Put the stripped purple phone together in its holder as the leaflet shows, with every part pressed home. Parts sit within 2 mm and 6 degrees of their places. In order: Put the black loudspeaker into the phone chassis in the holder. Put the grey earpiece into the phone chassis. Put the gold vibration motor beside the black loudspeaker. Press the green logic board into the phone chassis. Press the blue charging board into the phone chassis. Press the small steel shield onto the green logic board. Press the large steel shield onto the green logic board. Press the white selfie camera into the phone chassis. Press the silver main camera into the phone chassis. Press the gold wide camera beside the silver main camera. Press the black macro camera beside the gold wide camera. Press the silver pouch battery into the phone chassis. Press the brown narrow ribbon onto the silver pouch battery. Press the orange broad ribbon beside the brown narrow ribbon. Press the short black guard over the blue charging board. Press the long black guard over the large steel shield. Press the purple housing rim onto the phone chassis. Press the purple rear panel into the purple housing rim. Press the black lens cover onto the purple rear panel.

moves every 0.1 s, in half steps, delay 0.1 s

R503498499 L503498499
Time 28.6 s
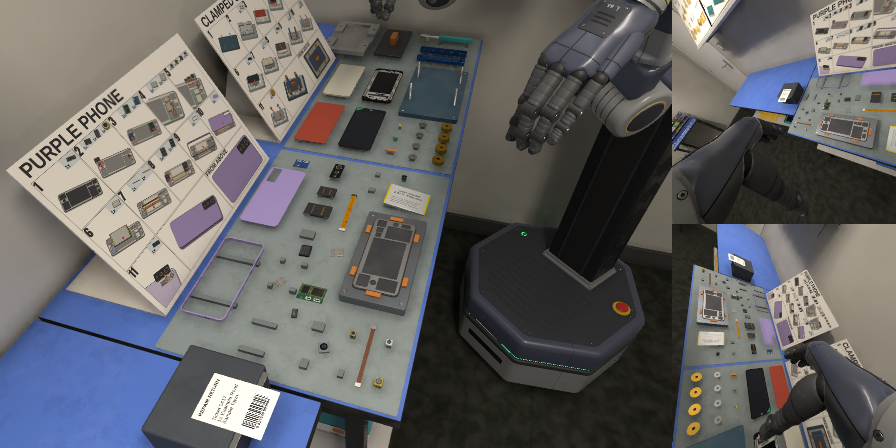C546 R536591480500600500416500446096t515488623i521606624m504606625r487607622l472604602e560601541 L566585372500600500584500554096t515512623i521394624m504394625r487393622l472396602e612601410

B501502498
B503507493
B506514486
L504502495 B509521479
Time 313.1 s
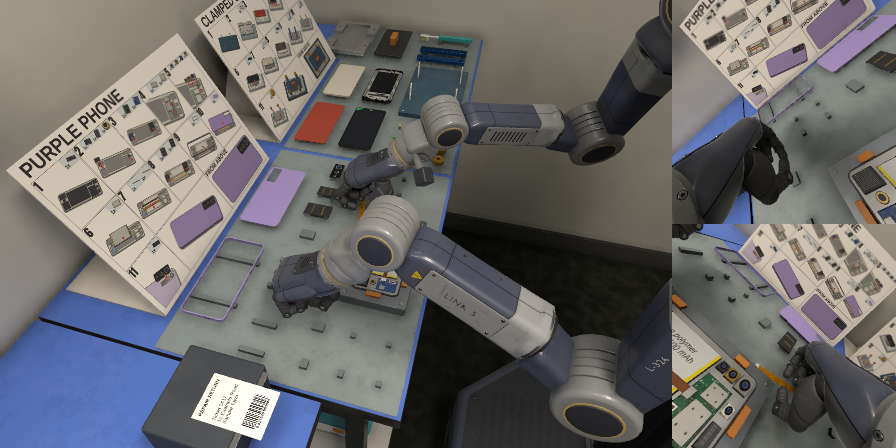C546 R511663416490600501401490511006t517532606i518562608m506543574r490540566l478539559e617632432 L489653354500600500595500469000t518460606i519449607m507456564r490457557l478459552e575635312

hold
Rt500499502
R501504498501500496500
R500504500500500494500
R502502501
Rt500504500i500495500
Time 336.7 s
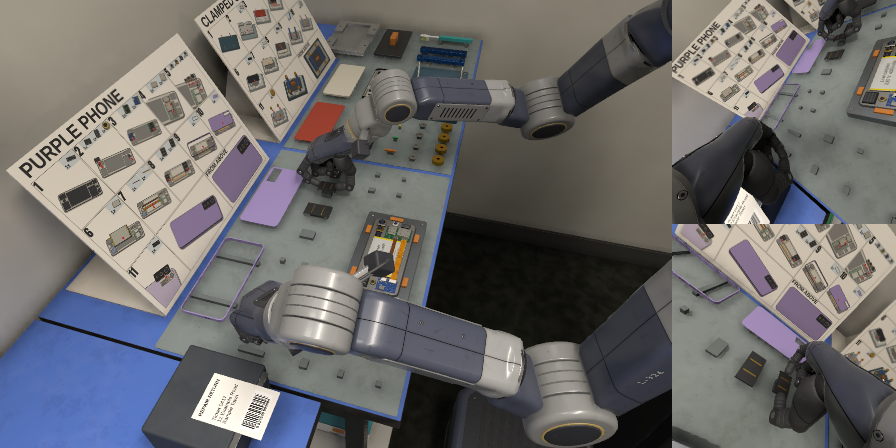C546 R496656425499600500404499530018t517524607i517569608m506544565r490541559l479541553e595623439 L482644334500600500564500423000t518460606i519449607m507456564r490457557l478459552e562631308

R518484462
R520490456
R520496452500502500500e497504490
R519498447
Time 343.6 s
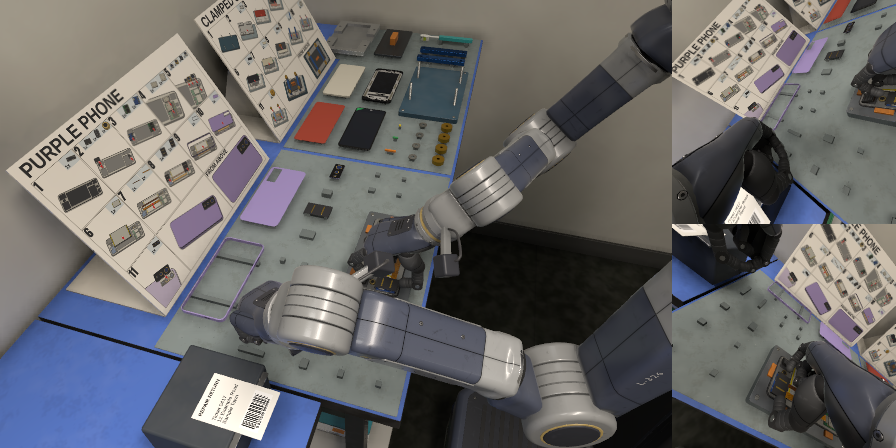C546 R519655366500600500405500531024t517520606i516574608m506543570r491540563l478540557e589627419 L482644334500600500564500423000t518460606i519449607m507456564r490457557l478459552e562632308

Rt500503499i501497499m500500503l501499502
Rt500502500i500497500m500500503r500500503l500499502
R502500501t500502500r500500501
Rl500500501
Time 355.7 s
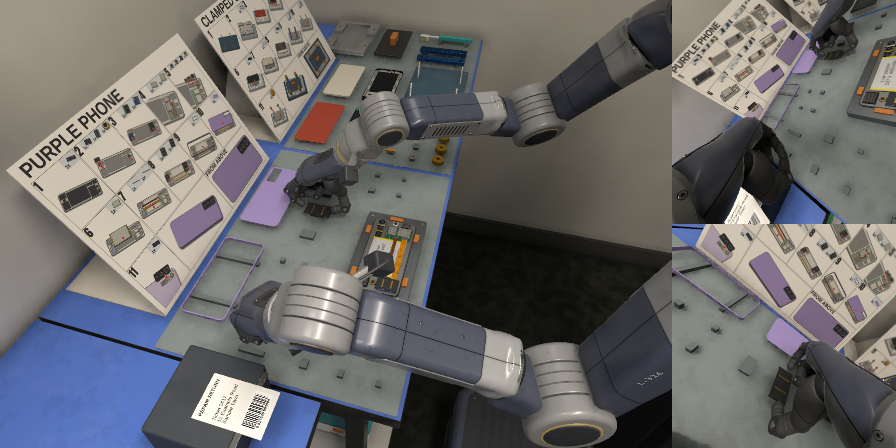C546 R491659414500600500405500531034t515513610i515580611m506543574r490540566l479539559e589623434 L482644334500600500564500423000t518460606i519449607m507456564r490457557l478459552e562632308

R502508501
hold
hold
hold
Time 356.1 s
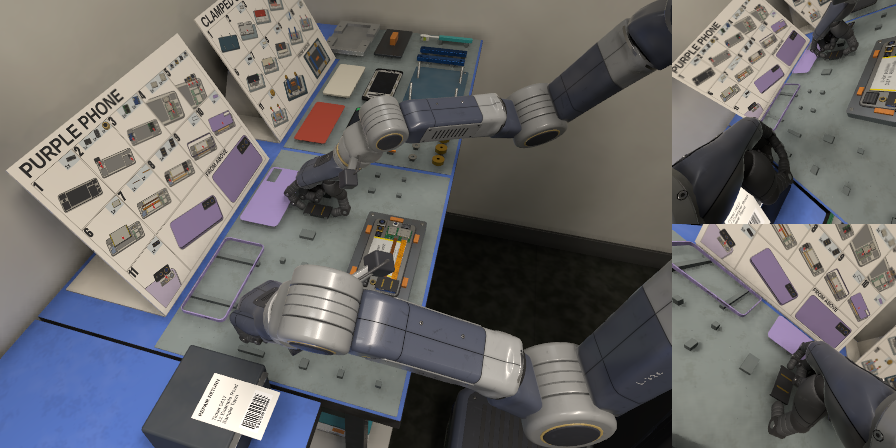C546 R491661414500600500405500531034t515513610i515580611m506543574r490540566l479539559e590623433 L482644334500600500564500423000t518460606i519449607m507456564r490457557l478459552e562631308

R503498499502498501500t501505497i501495497
hold
R502498501
Rt500499500i500501500
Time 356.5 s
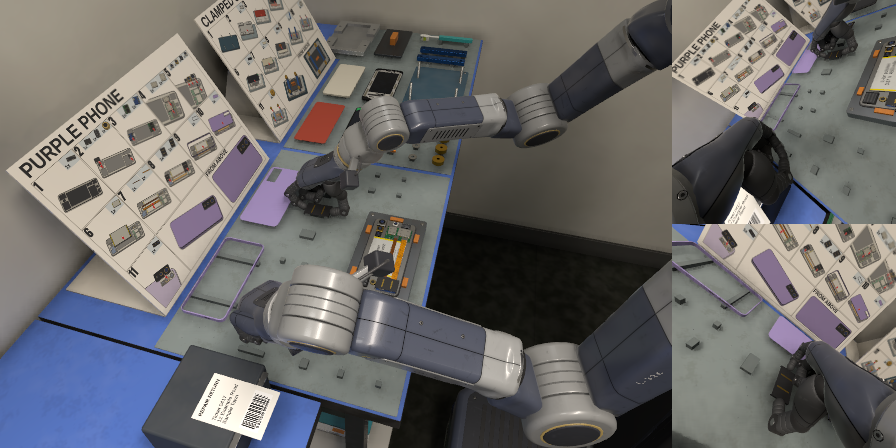C546 R491661414500600501405499530028t516517607i516577608m506543574r490540566l479539559e590623433 L482644334500600500564500423000t518460606i519449607m507456564r490457557l478459552e562631308

Rt499501501i500499501m500500498r500500498l500500499
Rt499502500i500498500m500500497r500500497l501500497
Rt500504499i501496498m500500497
Rm500500497r500500497l501501497
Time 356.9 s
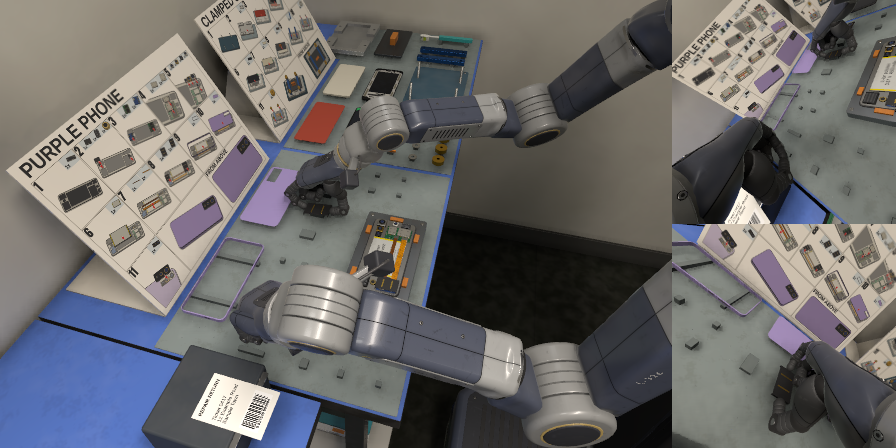C546 R491661414500600501405499530028t516517607i516576608m506544572r490540564l479539558e590623433 L482644334500600500564500423000t518460606i519449607m507456564r490457557l478459552e562631308

Rt501505498i501495498m500500497r500500497l501500497
Rm500500497l500500498
Rt500503499i500496499l500500499
Rt499500500i500498499m500500501r500500501l500500501
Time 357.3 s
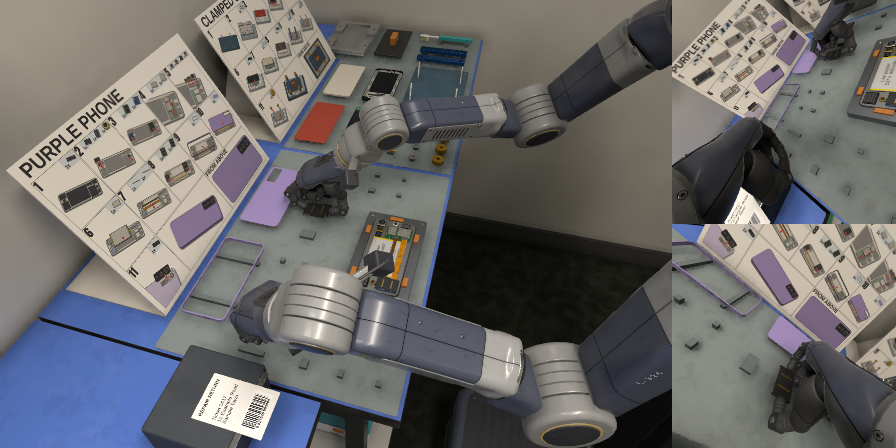C546 R491661414500600501405499530027t517519606i516577608m506544568r490540560l479539555e590623433 L482644334500600500564500423000t518460606i519449607m507456564r490457557l478459552e562631308

Rt499498501i500501500m500500502
Rt499497501i500502500
Rt499496502i500503502
Rt499497502
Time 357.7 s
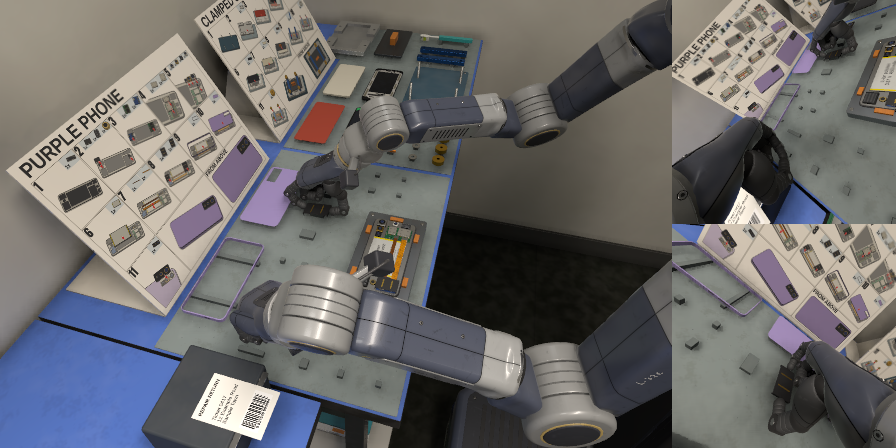C546 R491661414500600501405499530030t516516607i516578608m506544570r490540562l479539556e590623433 L482644334500600500564500423000t518460606i519449607m507456564r490457557l478459552e562631308

Rm500500502r500500502l500500502
Rm500500503r500501503
Rm500500503r500501503l500500503
Rm500500502r500500502
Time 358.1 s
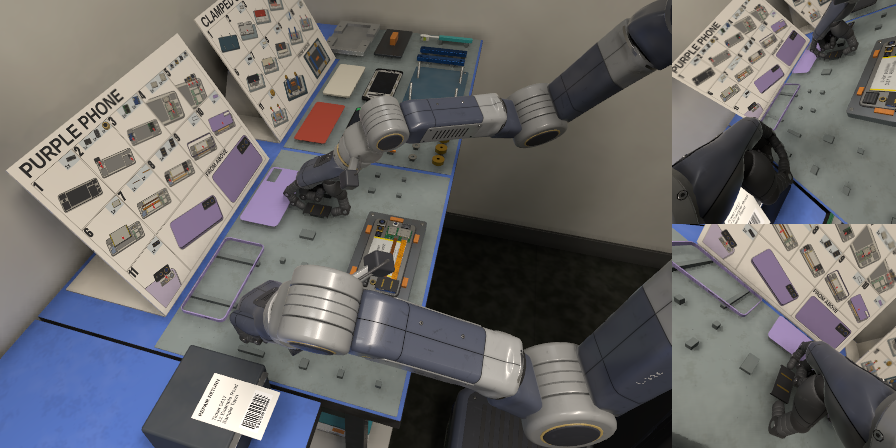C546 R491661414500600501405499530033t515514609i516580610m506543572r490540564l479539557e590623433 L482644334500600500564500423000t518460606i519449607m507456564r490457557l478459552e562631308

Ri499500500r500500502
Rm500500501l500500501
hold
hold
R500498500498500499500
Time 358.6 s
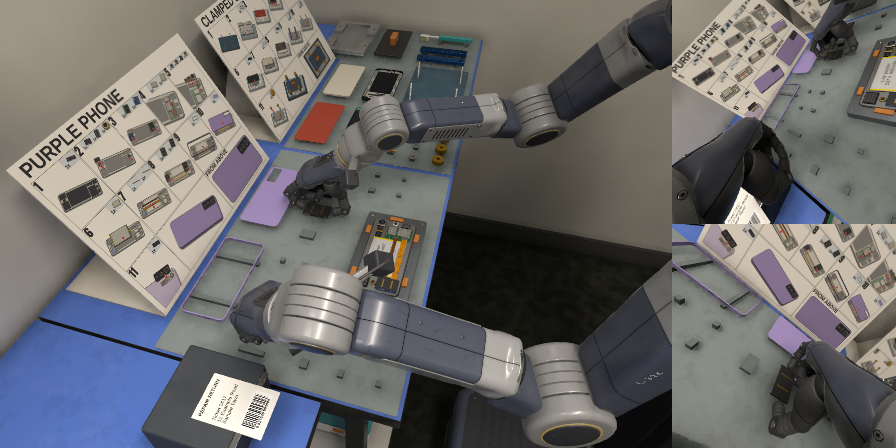C546 R491661414500600501405499530033t515514609i515580610m506543574r490540566l478539560e590623433 L482644334500600500564500423000t518460606i519449607m507456564r490457557l478459552e562631308

R499496497t501501499i500499500
Rt501503499i501496499m500500499r500500499l500500499
Rt501502498i501498498m500500501r500499500l501500500
Rt500502500i500498500m500500499r500500499
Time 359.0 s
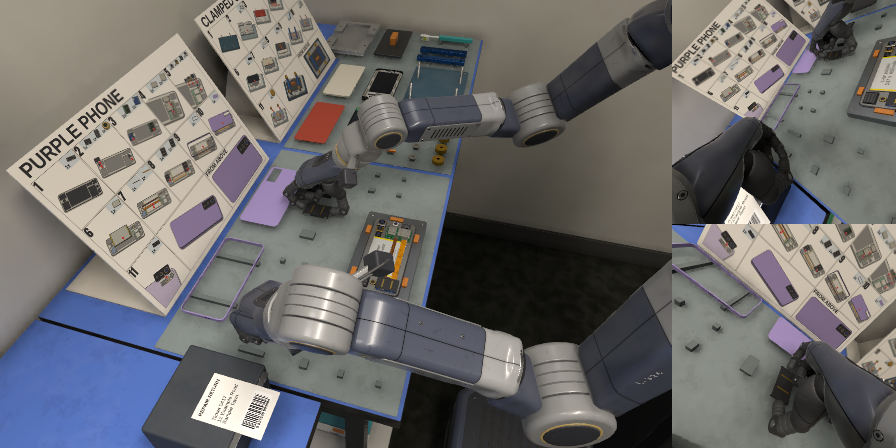C546 R491660414500600500405500530030t516516608i516578609m506544574r490540566l478539559e589623433 L482644334500600500564500423000t518460606i519449607m507456564r490457557l478459552e562631308

Rt500502499i500498499m500500501r500500501
Rt500504499i500496499
Rt501503499
Rt500501499i500500499
R502500501t500503499i500497499m500500497r500500497l500500498
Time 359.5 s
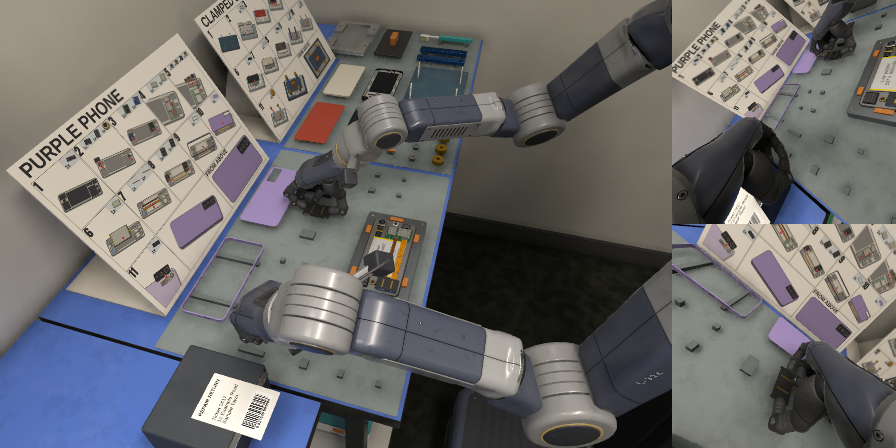C546 R491660413500600500405500530027t516518607i516576608m506543575r490540566l479539560e589623433 L482644334500600500564500423000t518460606i519449607m507456564r490457557l478459552e562631308

hold
Rt500504499i500495499m500500497r500500497l500500497
Rm500500497r500500497
Ri501495499m500500497r500500497l500500498
Rm500500497r500500497l500500498
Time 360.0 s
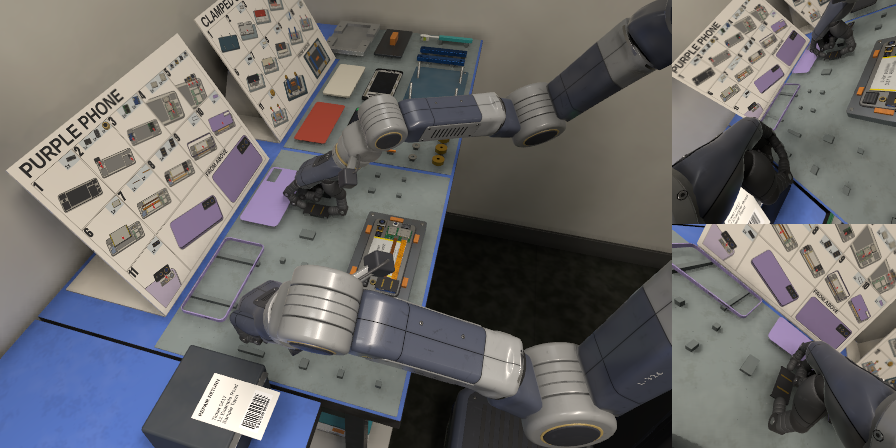C546 R491660414500600500405500530027t516518607i516576608m506544571r490540563l479539557e589623433 L482644334500600500564500423000t518460606i519449607m507456564r490457557l478459552e562631308

Rm500500497r500500497l500501498
hold
Rm500500497r500501498l500501498
R502498501
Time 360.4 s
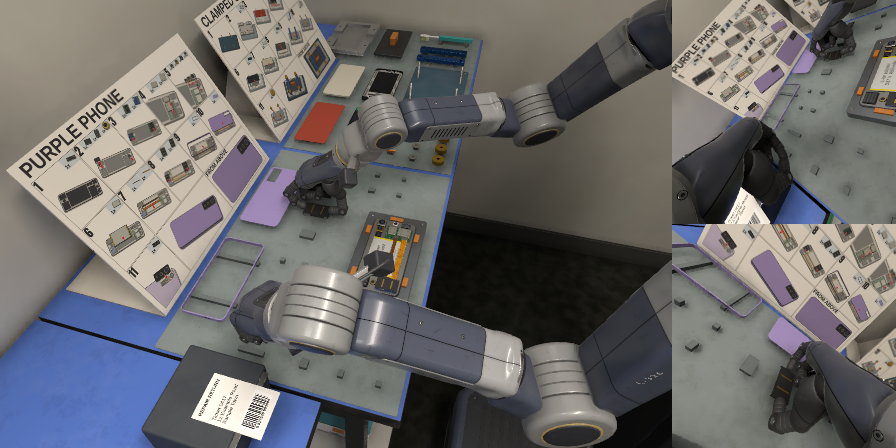C546 R491660414500600500405500530027t516518607i516576608m506544567r490540559l479540554e589623433 L482644334500600500564500423000t518460606i519449607m507456564r490457557l478459552e562631308

R502494501
R503488499m500501499r499501499l500501499
R501484498
R503482499
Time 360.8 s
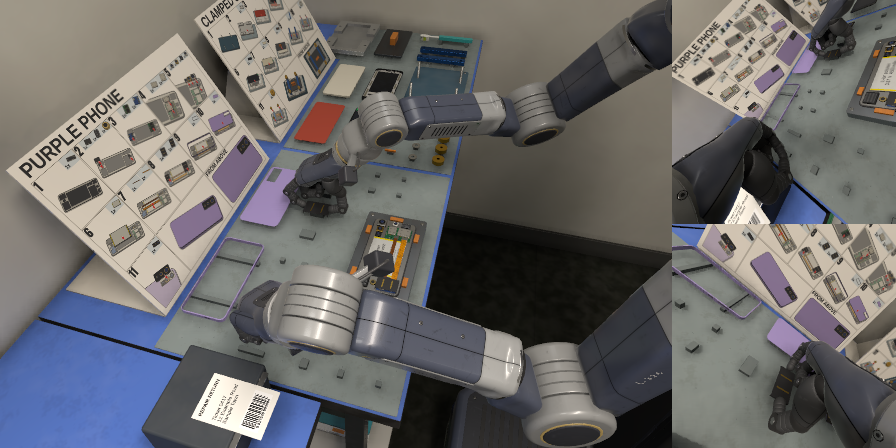C546 R491659414500600500405500530027t516518607i516576608m506544565r490541558l478541552e589623433 L482644334500600500564500423000t518460606i519449607m507456564r490457557l478459552e562631308

R510476495
R519472490
R527480484
R535488481
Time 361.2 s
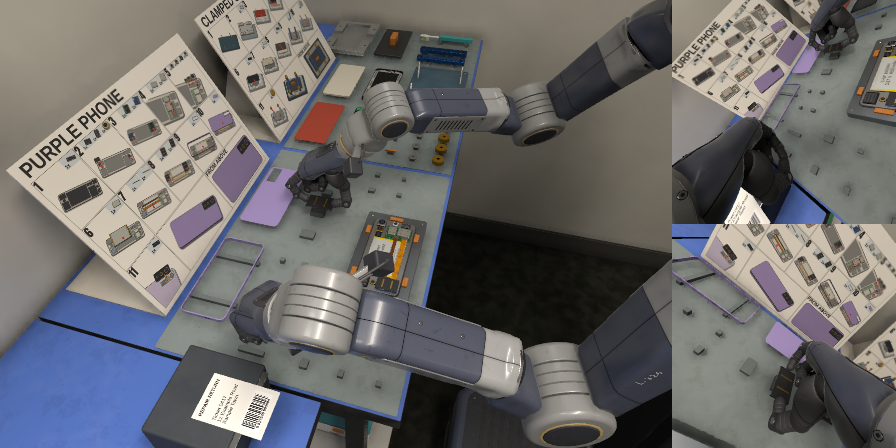C546 R493654412500600500405500530027t516518607i516576608m506545564r490541558l478541552e589623434 L482644334500600500564500423000t518460606i519449607m507456564r490457557l478459552e562631308

R542494477
R548496475
R551498472e529516491
R553500471501502498500
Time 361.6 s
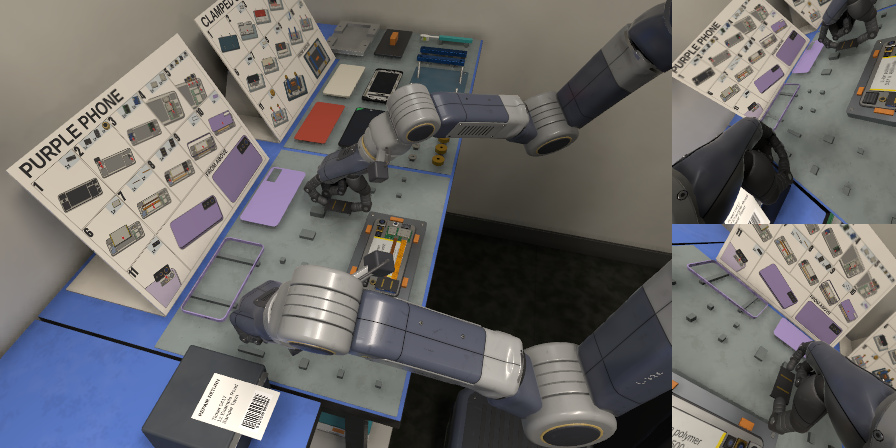C546 R503653407500600500405500530027t516518607i516576608m506545564r490541558l478541552e595626432 L482644334500600500564500423000t518460606i519449607m507456564r490457557l478459552e562632308

R556500470
R557500468
R556500470
R553500473
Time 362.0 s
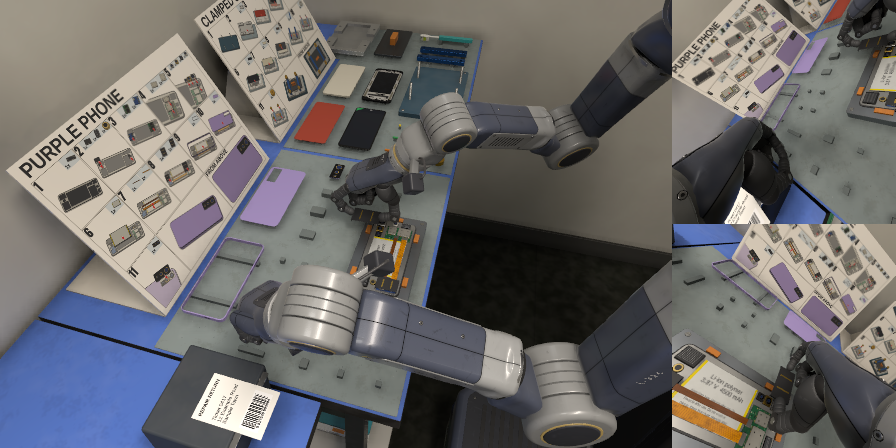C546 R515653400500600500405500531027t516518607i516576608m506545564r490541558l478541552e603631428 L482644334500600500564500423000t518460606i519449607m507456564r490457557l478459552e562631308

R547502477
R542504479
R535510481
R527512484
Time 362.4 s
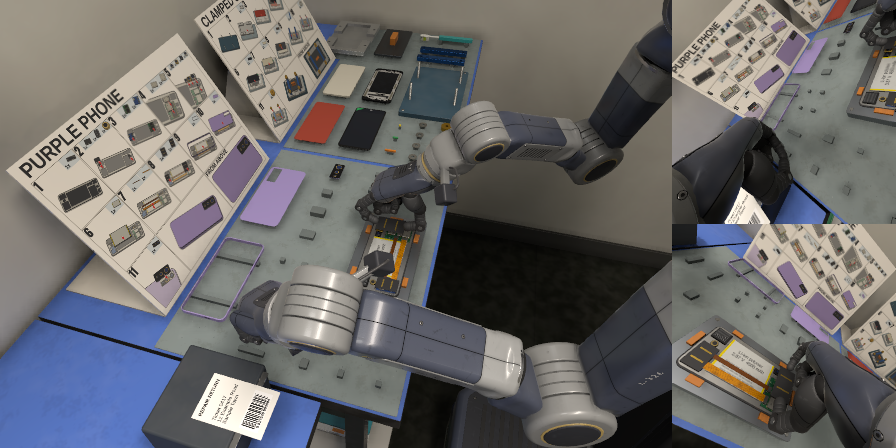C546 R525654395500600500405500531027t516518607i516576608m506545564r490541558l478541552e612635422 L482644334500600500564500423000t518460606i519449607m507456564r490457557l478459552e562631308

R515508493
R507502498
R502500501500502500500
R502500501
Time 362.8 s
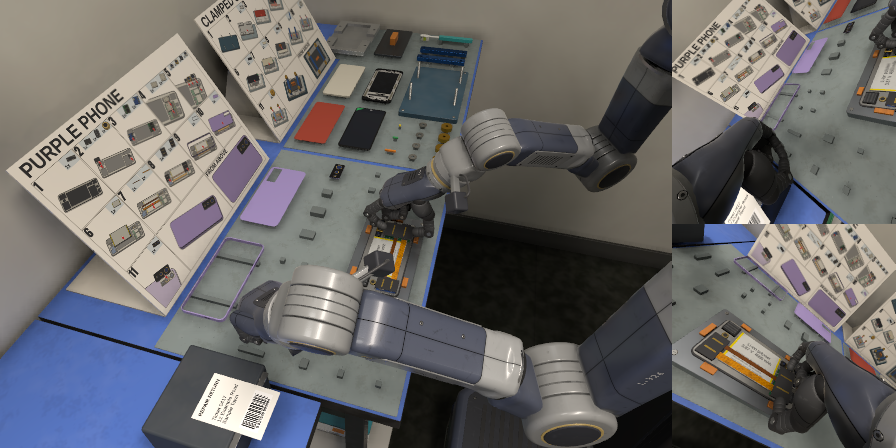C546 R527655393500600500405500531027t516518607i516576608m506545564r490541558l478541552e616636418 L482644334500600500564500423000t518460606i519449607m507456564r490457557l478459552e562631308

hold
hold
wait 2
R502502501
R502504501
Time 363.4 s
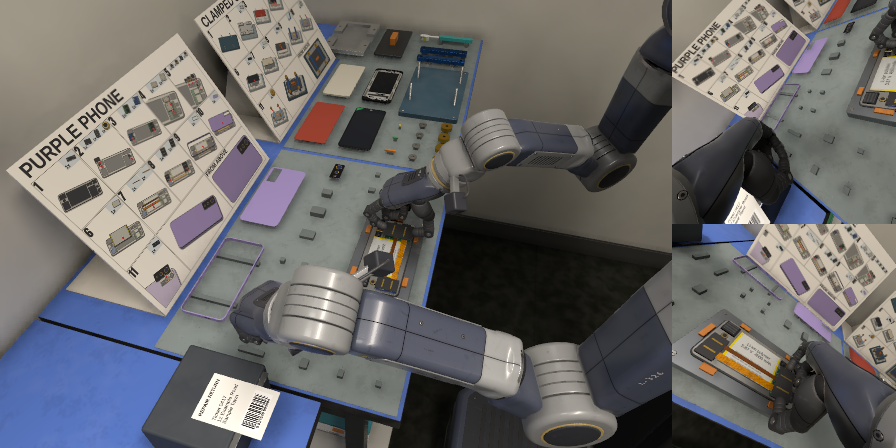C546 R527655394500600500405500531027t516518607i516576608m506545564r490541558l478541552e616636418 L482644334500600500564500423000t518460606i519449607m507456564r490457557l478459552e562631308

R502506501
R502504501
hold
hold
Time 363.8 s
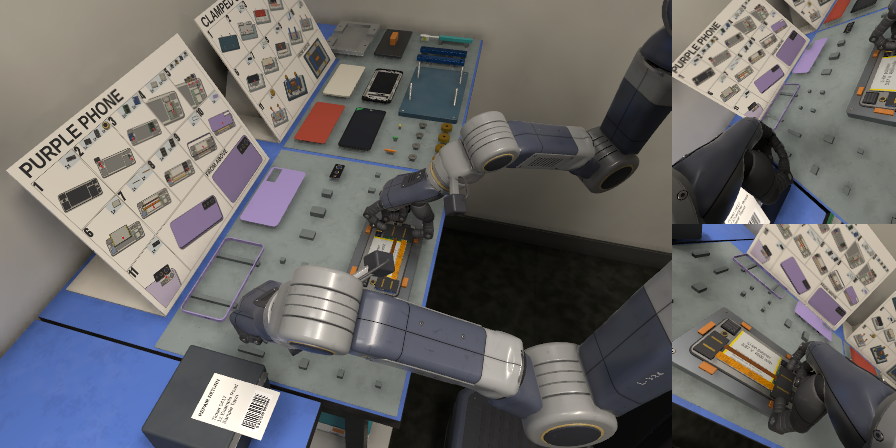C546 R527656394500600500405500531027t516518607i516576608m506545564r490541558l478541552e617636417 L482644334500600500564500423000t518460606i519449607m507456564r490457557l478459552e562631308

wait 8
R502498501t500503499i500496499r500501500
Rt500501500i500499500r500501500
R502496501t500499500i500501500r500499500
Rt499498500i500502500r500499500
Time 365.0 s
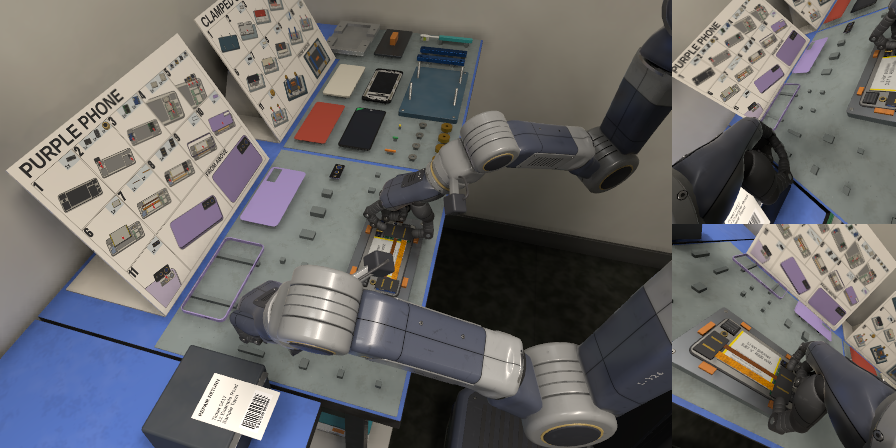C546 R527656394500600500405500531028t516518607i516576608m506545564r490542558l478541552e617636417 L482644334500600500564500423000t518460606i519449607m507456564r490457557l478459552e562631308

Rt500497501i500503501
Rm500499504r500500503l501498502
Rt500498501m500500506r500499504l500499503
Rm500500506l500500504
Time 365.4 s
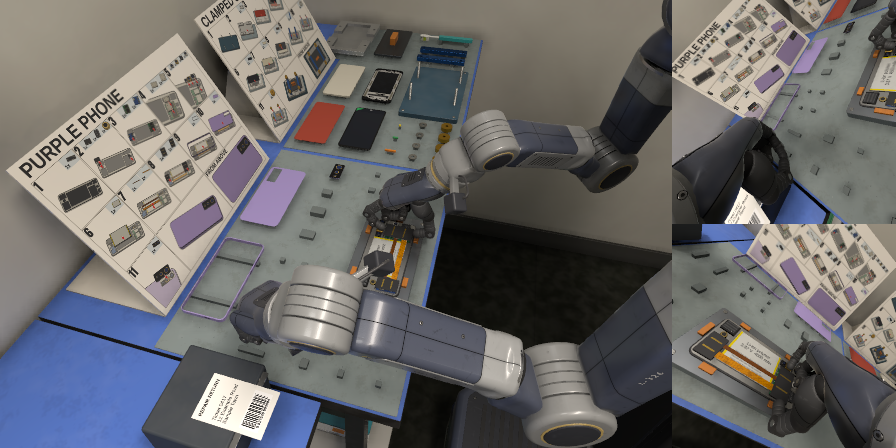C546 R527656394500600500405500531031t516515608i516579609m506544567r490541559l479540553e617636418 L482644334500600500564500423000t518460606i519449607m507456564r490457557l478459552e562631308

Ri499500500m500500505l500500503
R503496499m500499504r500500502l500500503
R503494499
R502492501r500500502
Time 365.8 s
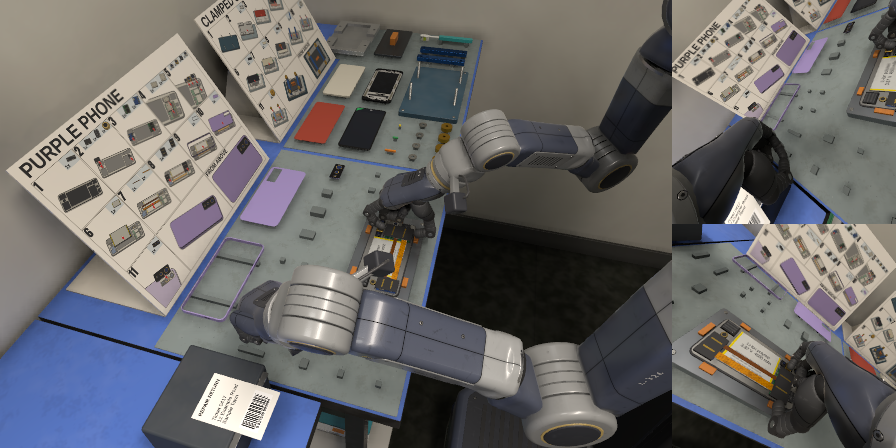C546 R527655394500600500405500531032t516514608i516579609m506543573r490540562l478540557e617636418 L482644334500600500564500423000t518460606i519449607m507456564r490457557l478459552e562631308

R502490501r500500502
Rr500500502l501499501
Rr500500502l501499502
Rl500499501
Rl500500501
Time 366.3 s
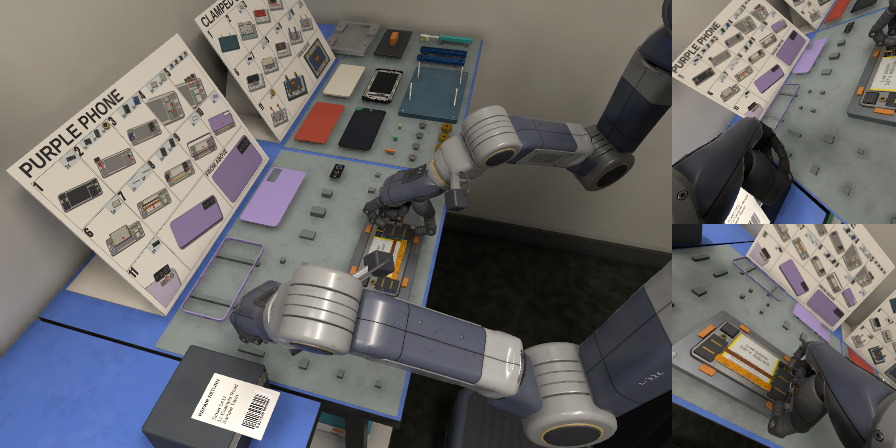C546 R527654394500600500405500531032t516514608i516579609m506543574r490540566l479539559e616636418 L482644334500600500564500423000t518460606i519449607m507456564r490457557l478459552e562631308

Rt501504499i501496499
R504500501t501505498i501495499
R505500504t501509498i501492499
R505500504499502502500t501512499i501488500
R505500504t500503500i501495500
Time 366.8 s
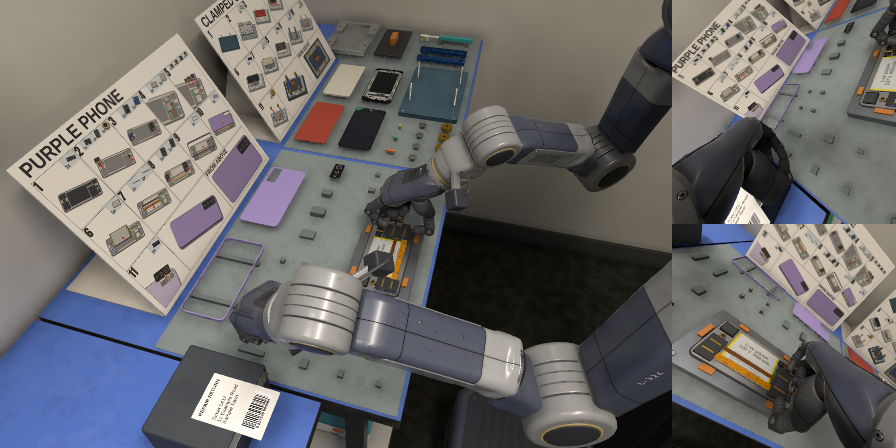C546 R527654394500600500405500531024t517519606i516574608m506543574r490540566l478539560e616636418 L482644334500600500564500423000t518460606i519449607m507456564r490457557l478459552e562631308

Ri501495500
R504502501500502500500t500497500i501495500
R504504501t500502500
R502504501t500504500i500495500
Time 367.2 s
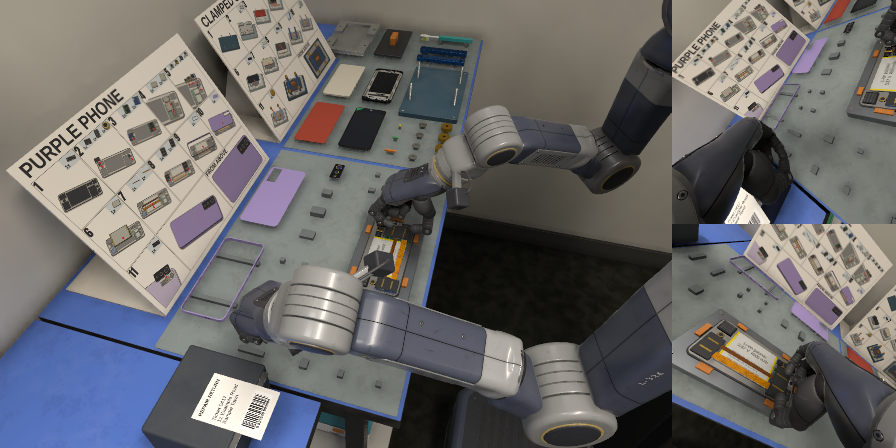C546 R528654395500600500406500533016t517523606i518566608m506543574r490540566l479539560e618636417 L482644334500600500564500423000t518460606i519449607m507456564r490457557l478459552e562631308

R502504501t500504500i500495500
R502504501t500504500i500495500
Rt501504500i501495500
Rt501504500i501495500
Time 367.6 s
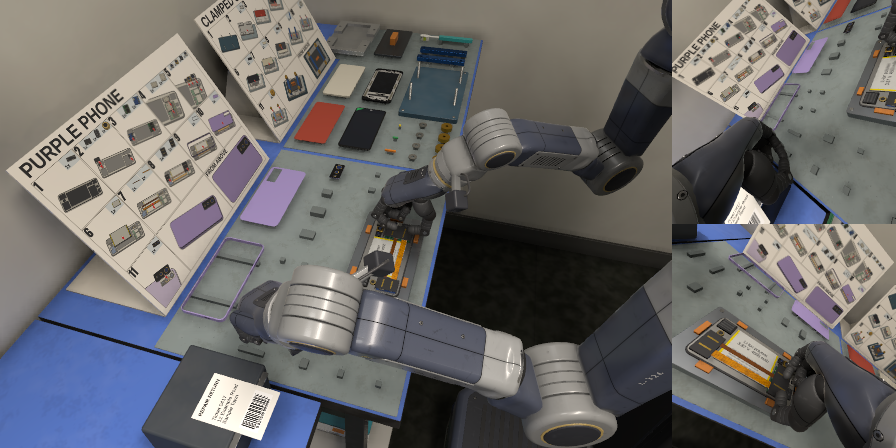C546 R528656395500600500406500533009t517528606i518559608m506543574r490540566l479539560e619636416 L482644334500600500564500423000t518460606i519449607m507456564r490457557l478459552e562631308

Rt501504500i501495500
Rt500504500i500495500
Rt500504500i500496500
Rt500504500
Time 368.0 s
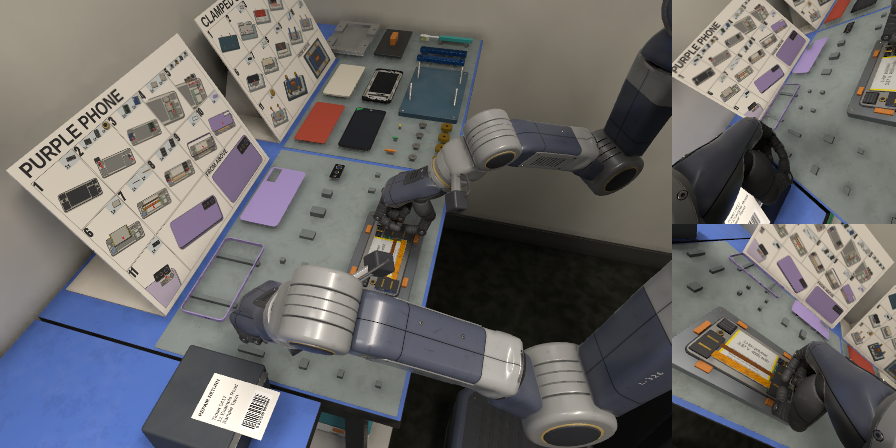C546 R528656395500600500406500533001t518533607i519554608m506543574r490540566l479539560e619636416 L482644334500600500564500423000t518460606i519449607m507456564r490457557l478459552e562631308

R502500501t500504500
Rt500504499i500499499
Rt500505499
Rt500505500
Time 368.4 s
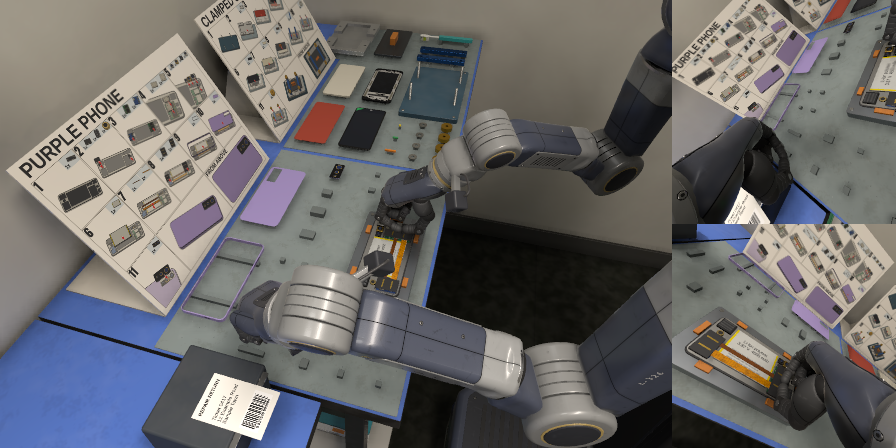C546 R528656395500600500406500533000t518537607i519552608m506543574r490540566l478539560e619636416 L482644334500600500564500423000t518460606i519449607m507456564r490457557l478459552e562631308

R502500501
Rt500500499
Rt500502498i501496498m500500499r500500499l500500498
Rt500503497i501495497m500500497r500500497
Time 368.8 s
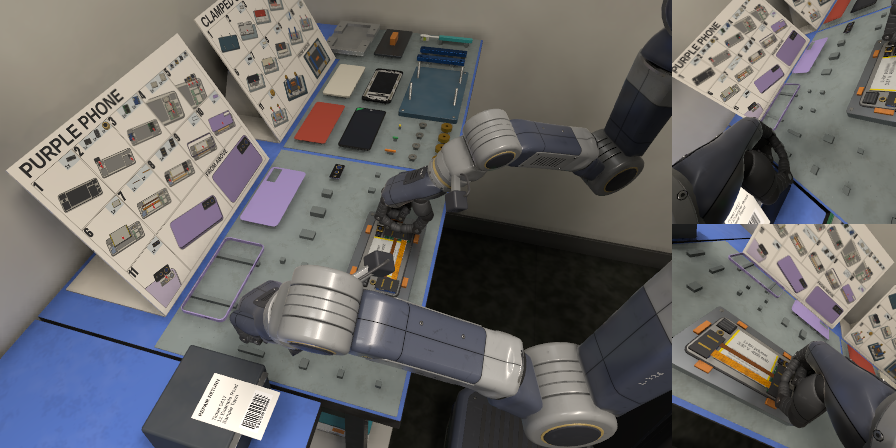C546 R528656395500600500406500533000t518540607i519552608m506543574r490540566l478539560e619636416 L482644334500600500564500423000t518460606i519449607m507456564r490457557l478459552e562631308

Ri501495498l501500497
Rm500500497r500500497
Rm500500497r500500497l501501498
Rm500500497l500500498
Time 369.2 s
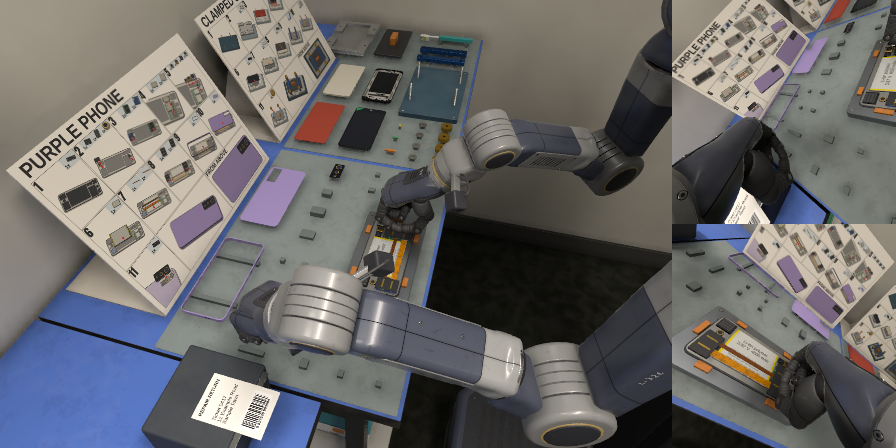C546 R528656395500600500406500533000t517540606i520550607m506543570r490540562l479540557e619636416 L482644334500600500564500423000t518460606i519449607m507456564r490457557l478459552e562631308

Rm500500497r500500497l500500498
Rm500500497r500501497l500500498
Rl500501498
R502502501m500501498l500501498
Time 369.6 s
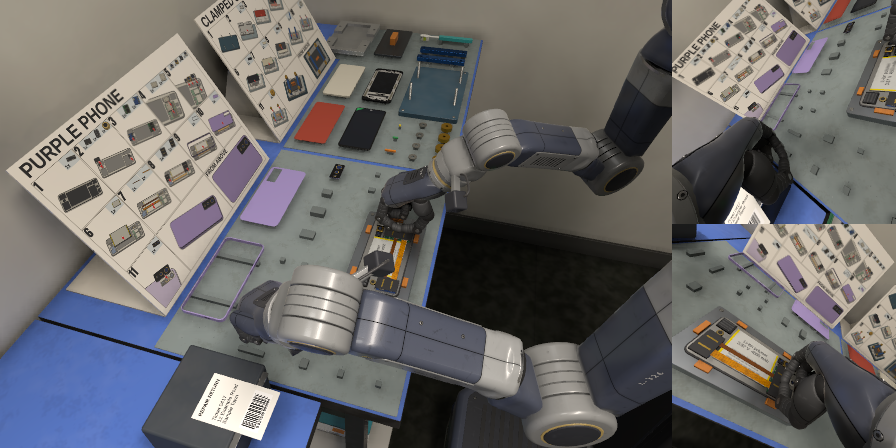C546 R528656395500600500406500533000t517539606i520550607m506543566r490540559l479540554e619636416 L482644334500600500564500423000t518460606i519449607m507456564r490457557l478459552e562631308

Rr500501499
Rm500501499r500501499
R503500499500498500500r500501499
R503500499500496500500
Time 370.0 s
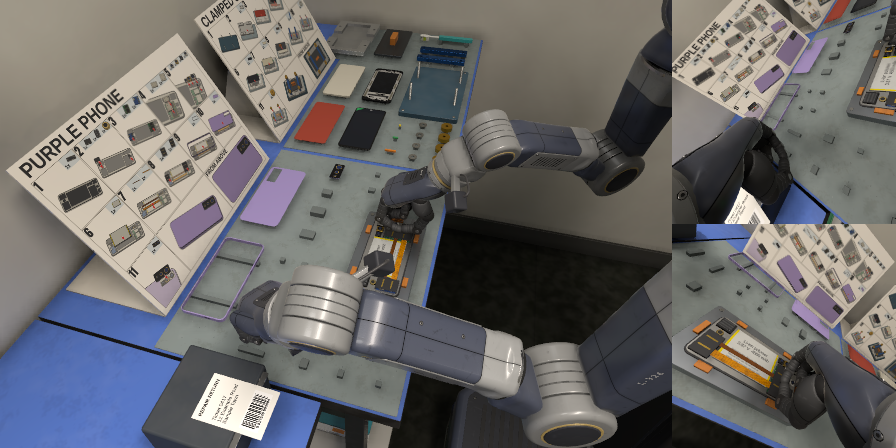C546 R528656395500600500406500533000t517539606i520550607m506544565r490542558l478541553e619636416 L482644334500600500564500423000t518460606i519449607m507456564r490457557l478459552e562631308

hold
R502500501500498500500t501504498
R502500501500496500500
R502500501500496500500
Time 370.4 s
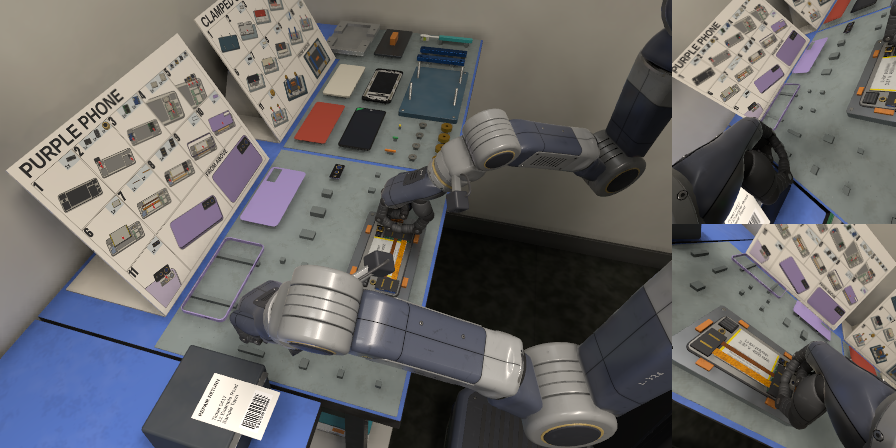C546 R528656395500600500405500531000t517539606i520550607m506544565r490542557l478541552e619637416 L482644334500600500564500423000t518460606i519449607m507456564r490457557l478459552e562631308

hold
hold
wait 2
R503504499
R503506499
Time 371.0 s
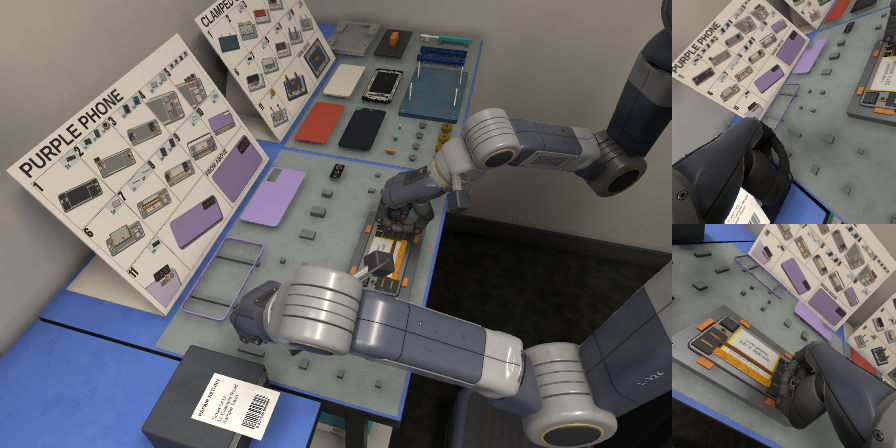C546 R528656395500600500404500529000t518539606i520550607m506544565r490542557l478541552e620637415 L482644334500600500564500423000t518460606i519449607m507456564r490457557l478459552e562631308

R503506499
hold
R503508499
hold
hold
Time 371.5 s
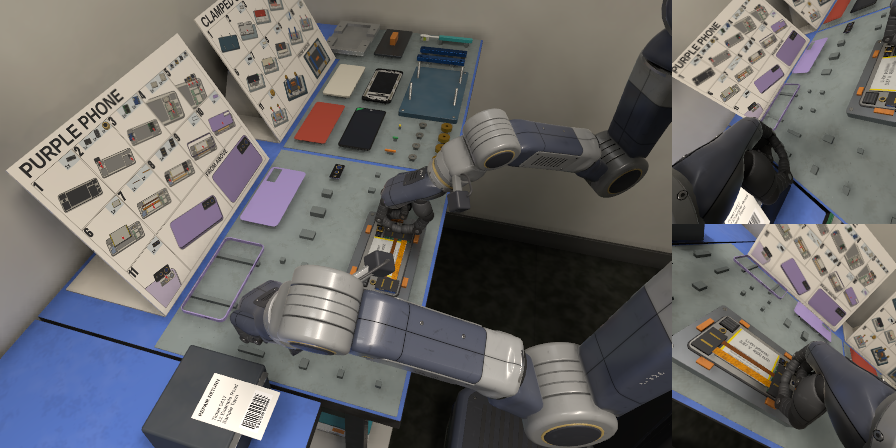C546 R528656395499600500404499529000t518539606i520550607m506544565r490542557l478541552e620637415 L482644334500600500564500423000t518460606i519449607m507456564r490457557l478459552e562631308

hold
hold
R502488501
R500470504
R495464513
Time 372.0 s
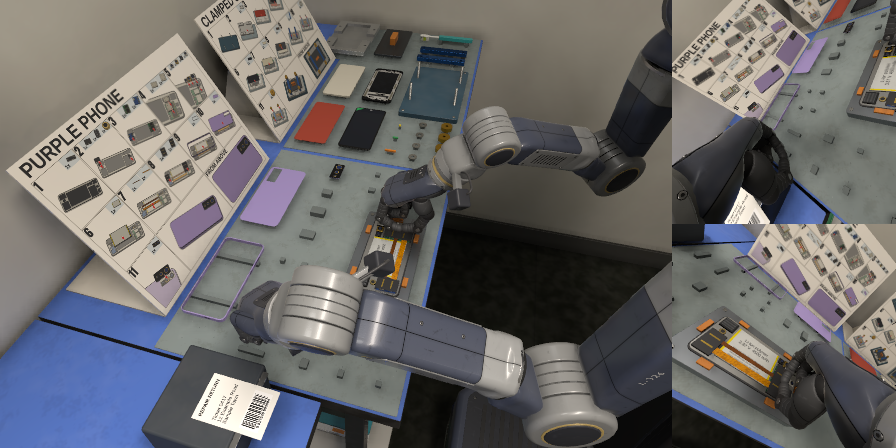C546 R528655395500600500404500529000t518539606i520550607m506544565r490542557l478541552e619637416 L482644334500600500564500423000t518460606i519449607m507456564r490457557l478459552e562631308

R489472524
R479482539
R470492553
R468496558
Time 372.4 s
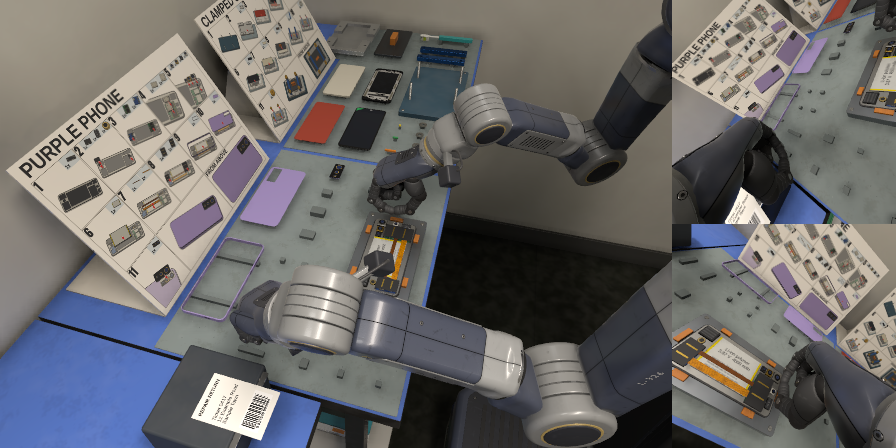C546 R524649402500600500404500529000t518539606i520550607m506544565r490542557l478541552e614635421 L482644334500600500564500423000t518460606i519449607m507456564r490457557l478459552e562631308

R470496559500502500500
R471496555
R472496554
R473498550
